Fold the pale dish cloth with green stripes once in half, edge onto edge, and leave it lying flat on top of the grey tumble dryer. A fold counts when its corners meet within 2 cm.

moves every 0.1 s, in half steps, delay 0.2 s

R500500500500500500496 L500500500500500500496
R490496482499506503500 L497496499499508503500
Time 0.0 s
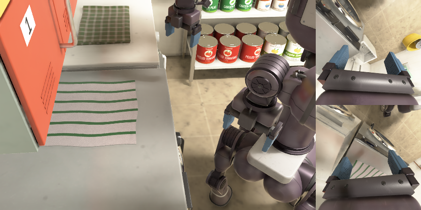C545 R526645476499600500576500435094e537588562 L560641365501600500577499436094e635594323

R472490457498514505489 L495488498498518507489
R462486441498518505500 L493482498497524510500
R464488441498516505500 L495482498497524510500
R466488446498516505500 L496482499497524510500
R469488447498516505500 L495484498497522510500
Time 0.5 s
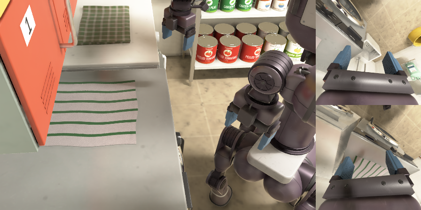C545 R520643468497600499570501428083e529584555 L559638365496600499568502427083e636593323

R468488452498514505493 L495486498496522508493
R470488458495514504500e474482463 L495488498498518507500
R477490464495512504500e479530476 L496488499498516507500
R480492467497510503500e479562484 L496488501498516507500
R479494465499510503500e480572480 L496488499498516505500e505498496
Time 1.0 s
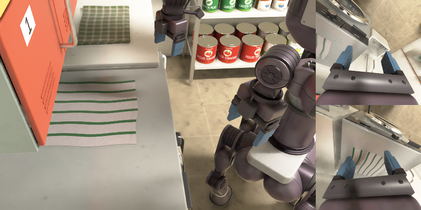C545 R513640456492600497560502420076e518572542 L557635364488599498553505415076e637591322

R477494464499510503500e481574477 L497490497498514505500e505496496
R477492464498510505492e482570474 L497490499498514505492
R468488452498516507500e476584457 L496484499497522510500
R453482428496524508500e466582427 L491476499496532512500
R440478402495530510500e458574400 L488472496495540517500
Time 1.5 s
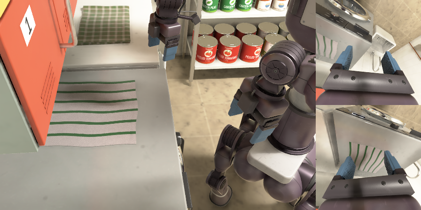C545 R507638447489599496552503415076e513588536 L557632364483598498541505409076e639589321

R431476391493532511493e459556383 L489468498496546518486
R428474388494534513486e462544375 L491464499494548519486
R428472388494534513500e468524375 L489462500494550519500
R432476393494534513496e471488387 L489466498493546517496
R443480410495528510500e475462411 L490472497495538517500
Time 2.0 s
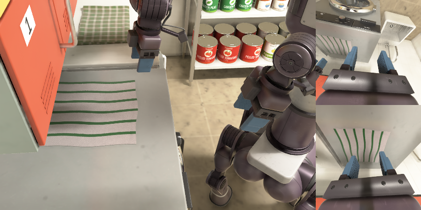C545 R491632421479598497527502404054e504605511 L554624364468595503503504400054e642587319

R456484435496522508500e484468436 L494480500496530512500
R475490466 L496488501
hold
L501500502500500500500
R499500503498500501500
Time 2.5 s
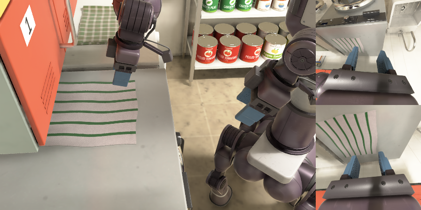C545 R480628404473596499508501400050e499601490 L552618363461591509477500403050e645586317

hold
R500502500 L500502500
R500512500e496500501 L500510500e499508496
R499526498e492504501 L499524498502500499500e495522491
R497540499502500499500e488514502 L499542496e491540486
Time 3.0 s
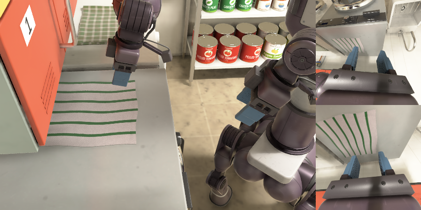C545 R480628404473596498508500400050e499601491 L552619364460591509477500403050e645586317

R497550499e485524501 L497550497502500499500e490550482
R500560500502500499500e484532502 L497560499502500499500e486558479
R500562500e483536500 L500560500e484562478
R497554499501500497500e483538500 L499554498e483560476
R499546498e483536500 L499546498499500498500e481556477
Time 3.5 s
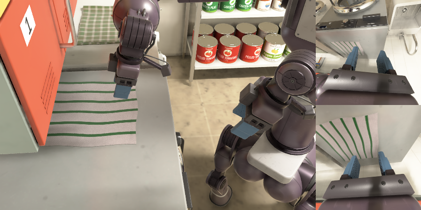C545 R480641404473596499508501400050e496606491 L552631363461592511477502403050e643596314

R500544500e483534500 L500546500501500497500e481554477
R500544500e483534500 L501544502e481554475
R499544498e483534500 L499546498e480558473
R500544500e480534498 L498546501e478560474
R500546500502500499500e483534500 L500546500e476560475
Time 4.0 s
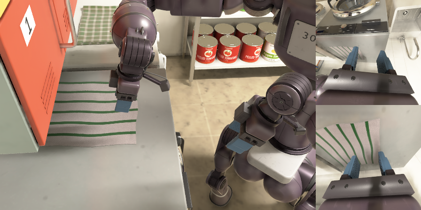C545 R480653404474597499508502400050e491615491 L552643363462592511477502403050e639611308

R500540500e483530500 L500540500e476556475
R500538500e483528500 L500538500e474556475
R500538500e484526502 L501540502e472558476
R501540502e484524502 L501540502e472558476
R500536500498500501500e485522501 L500536500e470556477
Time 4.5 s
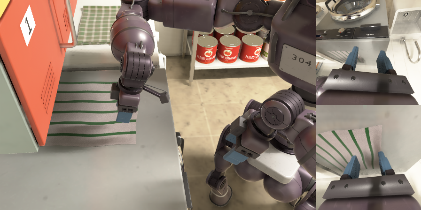C545 R480664404474597500508502400050e487623491 L552654363462592511477503403050e633626301

R500532500e486518503 L500532500498500501500e469556477
R501528502498500501500e488512502 L503530501e467554478
R501520502499500503500e490504501 L503522501499500503500e465548479
R502506499 L503508501497500503500e473528484
R502496499498500501500 L501498502
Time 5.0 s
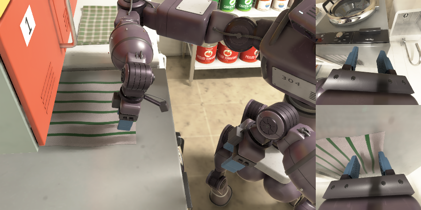C545 R480673404474596499508501400050e483628491 L552663363462592510477502403050e625640295

R501492502498500501500 L501494504
hold
hold
hold
R496510501
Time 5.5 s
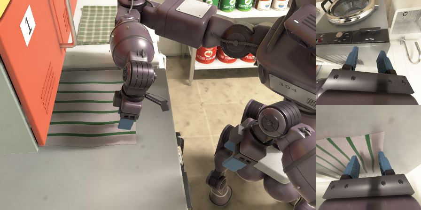C545 R480672404473596498508500400050e483627492 L552663364460591509477500403050e622643293

R489532504
R480556503
R478562504
R482550504
R487538505
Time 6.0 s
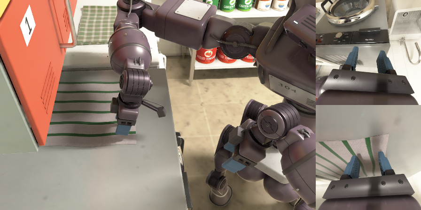C545 R477680405473596498508500400050e483630492 L552663363460591509477500403050e622644293

R490528501
R491528503 L497504499
R492522503
R494516502
R497512503
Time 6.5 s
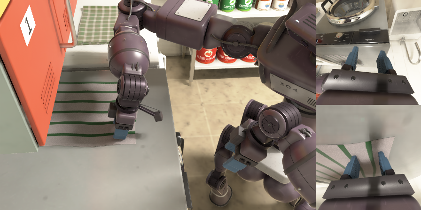C545 R475684405473596497509499400050e483632493 L553663363460591509477500403050e622643294

R497510503
R499508498501502502500
R505506490501504502500
R511506477501506502500
R518506462501508502500
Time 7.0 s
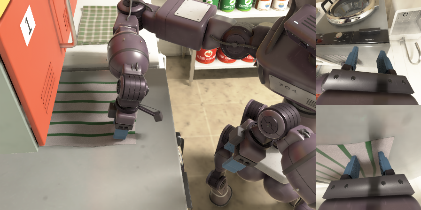C545 R476684405473596497508500400050e483632493 L552663364460591509477500403050e622644293

R523508451500510500500
R529510443500512500500
R532512440502512499500
R533514437502512499500
R532516435500512500500
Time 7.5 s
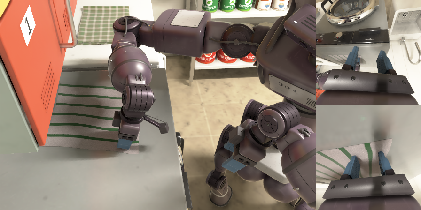C545 R481684394472596500500500400050e480644482 L552663364460591509477500403050e622644293

R532516435500512500500
R534516435502510499500
R534518435502508499500
R533518437500508500500
R531518442500508500500
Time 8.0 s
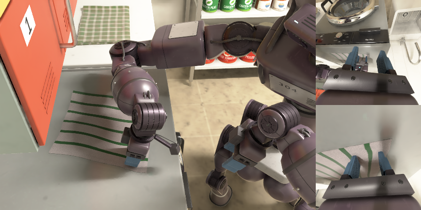C545 R488683379473596503490500401050e478655462 L552663364460591509477500403050e622644293

R525518451502506499500
R521516458502504499500
R515516469
R509516484
hold
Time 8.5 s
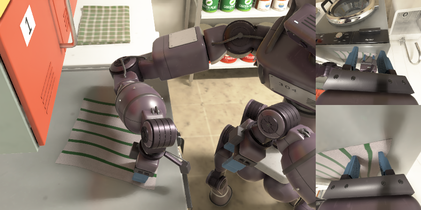C545 R495683367473596504485500401050e480660446 L552663364460591509477500403050e622644293

R501516497
hold
R501508497
R501488497e495476498
R491472505501500502500e486448507 L489504504
R467466527500500506500e479422535 L465508521501496502500
R443476550501500508500e476410564 L442516540501494504500
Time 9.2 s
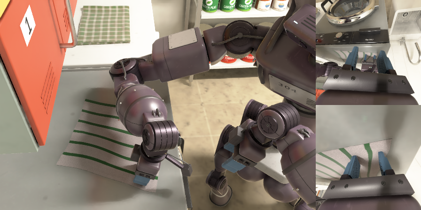C545 R495683366473596504485500401050e480660444 L552663363461591509477500403050e622644293

R423482563501498510500e481400583 L422518549501492504500
R414480569502498512500e492412590 L417518548501492504500
R412476574502498512500 L416510551499492504500
R412482576502498512500 L419512552500492506500
R411490572504496511500 L417514548502492506500
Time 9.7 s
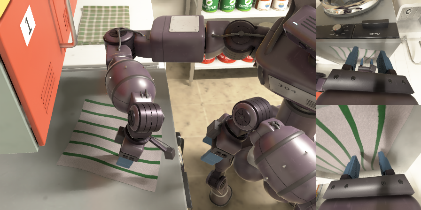C545 R481676377465594505485500401050e475638460 L537666372458590508482500402050e607646302

R410494570504496511500 L419516546502492506500
R410496570502498512500 L421516545501492504500
R417504566501498510500 L428520543501492504500
R430514553 L439524532
R449518537501500502500 L457524522
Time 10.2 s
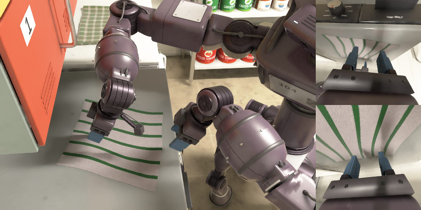C545 R458672396456589506488500401050e479626480 L517669385454589505489500401050e591645316

R475510519 L478512510
hold
hold
L500502500
R500502500
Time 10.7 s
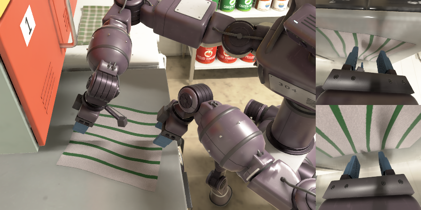C545 R447675404453588506488500401050e481622487 L508673390453588504491500400050e585646323

R498502501 L500502500
R488516502501502502500 L494520500500498500500
R474534505501506502500 L485542501500496500500
R470544504500506500500 L482554502500494500500
R472538504498506501500 L483548500
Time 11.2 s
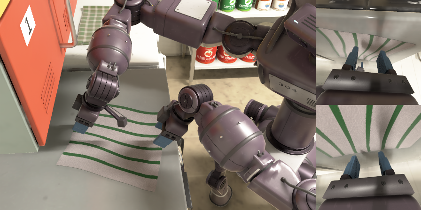C545 R447675404453588506488500401050e481622487 L507674390453588504492500400050e585647323

R479528505 L487536500
R482524504 L490528501
R487524505 L492522501
R492522503 L491522499500498500500
R494518502 L493520498
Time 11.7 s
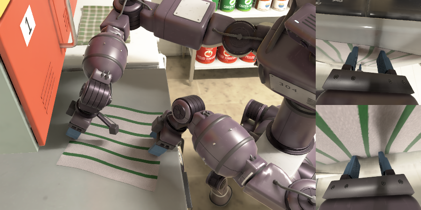C545 R440682405452588507484499401050e480626485 L504684390452588503494500400050e585652326

R496516501 L496518499
L497514499
R499514503
R499512503 L499512498
R499510503502500499490 L499510498500500500490
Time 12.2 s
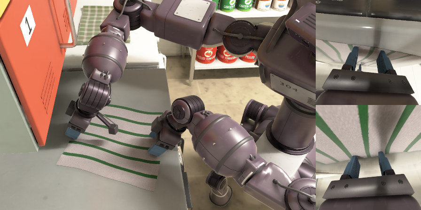C545 R440682405453588507484499401050e480626485 L504684390452588503495500400050e585652326

R501510502 L501510497
R503508501502500499490 L501508497499500498490
L501508497499500498500
R498508501502500499490 L498508501499500498490
R498508501502500499490 L500508500500500500490
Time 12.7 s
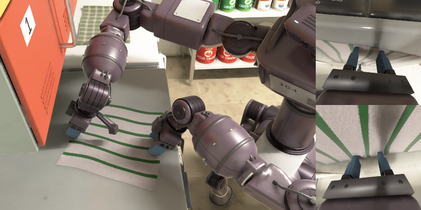C545 R440682405453588507484499401040e480626485 L504684390452588503495500400040e585652326

R500508500501500497490 L500508500500500500490
L499508498500500500490
R498510501502500499490 L497510499499500498490
R498510501502500499490 L499510498
R500510500502500499490 L499510498500500500490
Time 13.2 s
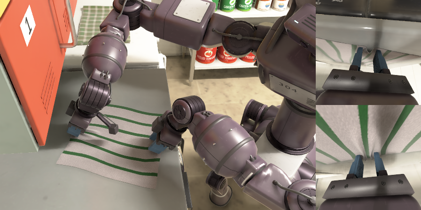C545 R440682405453588507483499401031e480626485 L504684390452587503494500400030e585652326

R498510501502500499490 L499510498500500500490
R498510501500500500494 L499510498499500498490
R499510503500500500494 L499510498499500498494
L500510500499500498494
L499510498500500500495
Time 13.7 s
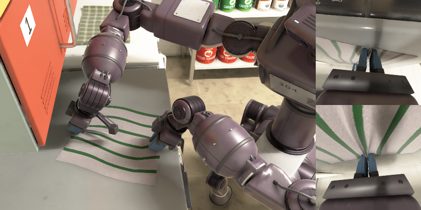C545 R440682405453588508483500401006e480626485 L504684390452588503494500400011e585652326

L499510498499500498495
R500510500502500499490
hold
hold
hold
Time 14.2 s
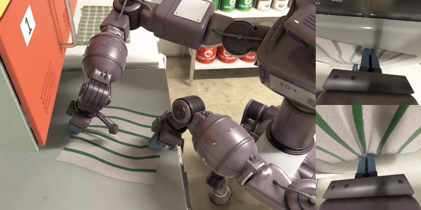C545 R440682405453588507483499401003e480626485 L504684390452588503494500400003e585651326

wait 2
L500510500e497472492
Le493444487
Le492430490
Le494430494
Le493428498
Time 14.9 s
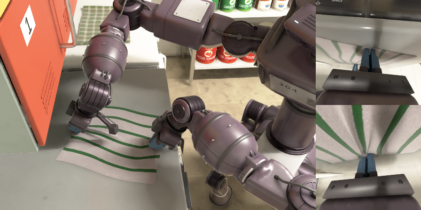C545 R440682405453588508483500401003e480626485 L504684390452588502494499400003e584646325

L500510500502500499500e492428503
Le492430507
Le492430513
R499502503 L501500502e495440515
R501484508501500497500 L501482508501502497500e498458511
